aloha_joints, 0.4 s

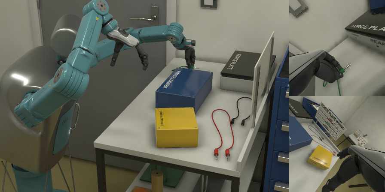R joints 152 28 -65 95 95 -115 69, 493 -119 298, 0 0 -100, 100 0 0, 96, tips 15 -12 123, 21 106 124, 4 106 125. L joints 125 62 -85 89 56 -106 99, 634 485 64, 14 -3 -99, -19 -98 0, 7, tips 16 -36 124, 22 -58 125, 5 -59 125. Torso joints 67. Base. Camera 902 -1639 929, -21 88 -43, 98 22 -2
[2.176, 1.081, -1.477, 1.558, 0.981, -1.853, 1.727, 0.08, 0.016, -0.036, 0.124, 0.022, -0.058, 0.125, 0.005, -0.059, 0.125, 2.655, 0.483, -1.142, 1.660, 1.650, -2.012, 1.201, 1.00, 0.015, -0.012, 0.123, 0.021, 0.106, 0.124, 0.004, 0.106, 0.125, 0.067, 0.000, 0.000, 0.000]

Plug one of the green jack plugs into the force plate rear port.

[2.197, 1.063, -1.522, 1.535, 0.985, -1.844, 1.760, 0.00, 0.020, -0.062, 0.113, 0.020, -0.040, 0.117, 0.005, -0.050, 0.121, 2.654, 0.483, -1.142, 1.661, 1.651, -2.011, 1.202, 1.00, 0.015, -0.012, 0.123, 0.021, 0.106, 0.124, 0.004, 0.106, 0.125, 0.067, 0.000, 0.000, 0.000]
